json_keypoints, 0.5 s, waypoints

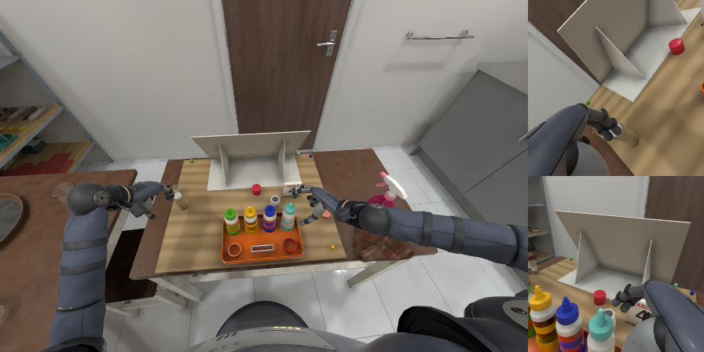R 430 -149 155, 8 61 -78, 97 13 20, 76, tips 15 2 125, 24 92 126, 6 92 126, -10 41 66, -22 39 59. L 480 298 151, 0 -1 -100, -92 39 0, 59, tips 15 -10 124, 24 -84 125, 6 -84 125, -10 -41 67, -22 -39 60. Base. Camera 126 -7 702, 63 -6 -77, -9 -100 0
{"right": {"points": [420.4, -222.9, 249.5, 384.0, -155.3, 145.7, 476.7, -143.1, 165.1], "thumb": [14.7, 1.7, 124.8], "index": [24.1, 92.2, 126.1], "middle": [6.4, 92.3, 125.6], "ring": [-9.8, 40.5, 65.8], "little": [-21.6, 38.9, 59.2]}, "left": {"points": [479.3, 298.6, 271.4, 443.2, 313.5, 151.2, 516.0, 282.2, 151.5], "thumb": [14.7, -9.5, 124.2], "index": [23.9, -83.6, 125.3], "middle": [6.3, -83.9, 125.4], "ring": [-10.2, -40.6, 66.6], "little": [-21.6, -38.6, 59.7]}, "base": [0.0, 0.0, 0.000]}

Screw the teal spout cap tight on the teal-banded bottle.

{"right": {"points": [388.1, -258.8, 191.9, 369.2, -146.9, 124.4, 474.8, -176.0, 136.6], "thumb": [14.7, -6.6, 124.7], "index": [23.7, 100.1, 126.1], "middle": [6.4, 100.4, 125.6], "little": [-21.4, 38.9, 59.3]}, "left": {"points": [479.4, 298.8, 270.9, 443.2, 313.7, 150.7, 516.1, 282.4, 151.1], "thumb": [15.0, -10.0, 124.3], "index": [23.8, -83.8, 125.3], "middle": [6.3, -84.1, 125.5], "ring": [-10.3, -40.6, 66.5], "little": [-21.4, -38.6, 59.8]}, "base": [-0.2, 0.0, 0.000]}
